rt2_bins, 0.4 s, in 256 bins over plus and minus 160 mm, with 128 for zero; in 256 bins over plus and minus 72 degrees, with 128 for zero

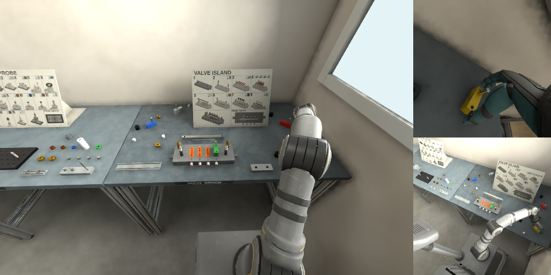R 446 -329 35, 0 0 -100, -44 -90 0, 72, tips 13 -3 105, 18 82 105, 4 82 105. Base. Camera 22 156 551, 72 -2 -70, -3 -100 0

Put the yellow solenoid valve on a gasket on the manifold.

0 128 128 125 128 128 128 35 128 130 128 128 126 128 128 126 128 128 128 128
